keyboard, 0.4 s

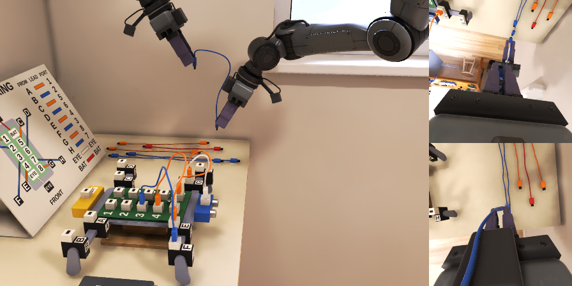R 21 375 1055, -49 87 4, 9 1 100, 13. L -64 204 1031, 51 86 -7, 12 0 99, 13. Base. Camera 504, 0 38 92, 100 0 0

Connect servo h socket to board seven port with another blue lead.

R> d8 r26 w21 x13 L> a12 f48 s12 l1 x13
